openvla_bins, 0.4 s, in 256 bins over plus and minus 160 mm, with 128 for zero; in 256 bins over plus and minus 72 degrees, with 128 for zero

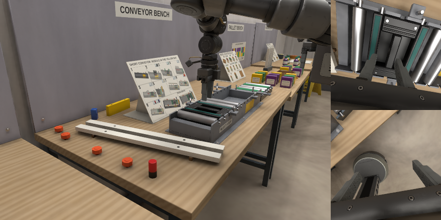R 779 -245 1236, -1 94 33, 86 -16 48, 110. L 173 -57 947, -1 95 33, 58 -26 77, 39. Base. Camera 1214, 1 -95 -33

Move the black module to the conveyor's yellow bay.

128 128 128 128 128 128 255 136 128 139 128 128 128 90 128 128 128
